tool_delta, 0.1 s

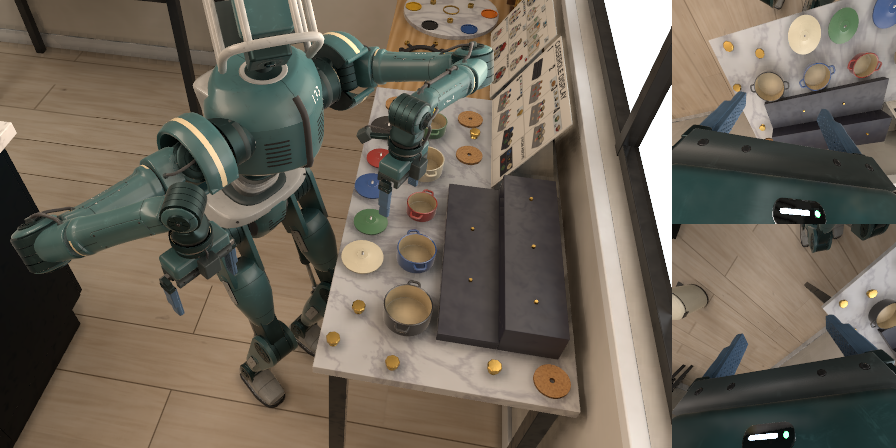R -226 866 611, 0 100 0, 68 0 73, 110. L 138 877 852, 0 100 -1, 60 1 80, 100. Base. Camera 1216, 1 75 66, 100 -1 0

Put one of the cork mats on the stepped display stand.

R500500500 L482541516499501494500 B500500500
